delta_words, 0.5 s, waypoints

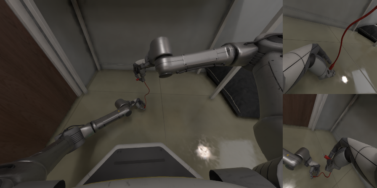R -10 367 444, -3 100 -2, -61 0 79, 0, tips 18 42 122, 19 63 124, 7 48 70, -11 46 62. L 26 721 488, 74 65 -17, -11 -13 -99, 14, tips 15 -29 134, 16 -72 136, 7 -47 80, -11 -43 71. Base. Head -3 48. Camera 754, 0 75 67, 100 0 0

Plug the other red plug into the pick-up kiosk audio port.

R right 0t500506497i500495498r500500500 L left 1 up 3 tipaway 0 close 7t501494500i500505500m500500500r500500500 B500500500
